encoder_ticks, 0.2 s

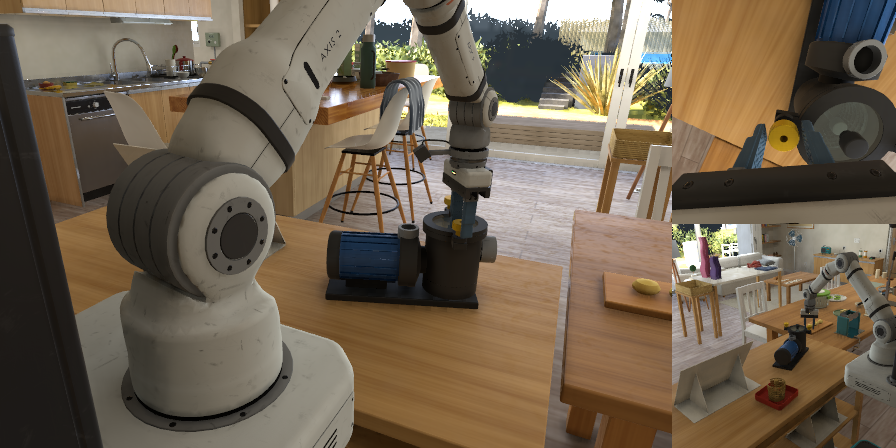R joints 11 42 92 0 46 -137, 638 -111 190, 0 0 -100, 80 60 0, 42. Torso joints 585. Base. Camera -240 -296 528, 83 43 -36, 46 -89 1
2170,2530,3095,2045,2567,485,42,585,0,0,2048

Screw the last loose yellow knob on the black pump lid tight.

2170,2529,3098,2045,2564,198,42,585,0,0,2048
